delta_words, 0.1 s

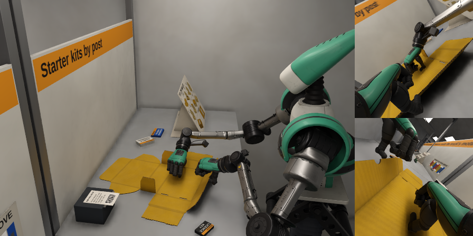R 7 797 1210, -12 93 -36, -26 -38 -89, 7, tips 11 17 106, 20 35 72, 6 44 74, -10 40 66, -21 39 60. L 110 745 1150, -29 93 22, 75 36 -55, 11, tips 17 -14 108, 20 -35 72, 6 -43 74, -10 -40 66, -21 -39 60. Base. Camera 809, 0 38 92, 100 0 0

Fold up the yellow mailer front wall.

R right 2 down 12 near 1 tipnear 2 tipright 1 open 1t506499500i500500500m500500500r500500500l500499500 L left 28 up 5 away 8 tipaway 2 cw 1 tipleft 3 close 3t499497500i500500501m500500500r500500500l500500500 B500500500
